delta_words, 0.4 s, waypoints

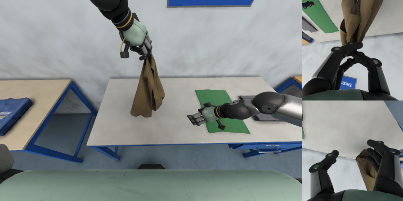R 269 531 306, -31 86 40, -75 3 -66, 72, tips 0 -46 145, 23 44 147, 0 44 147, -23 44 147. L -26 218 426, 34 84 41, -89 16 42, 0, tips 0 3 140, 23 14 139, 0 -10 150, -23 14 139. Base. Head 0 52. Camera 1578, 0 79 61, 100 0 0

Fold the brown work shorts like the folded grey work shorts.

R left 9 up 12 away 5 tipaway 7 tipleft 6 open 1t500500500i500500500m500500500r500500500 L right 3 up 5 away 13 tipnear 3 ccw 11 tipright 1 open 1t500485491i500500500m500526487r500500500 B500500500 E500500
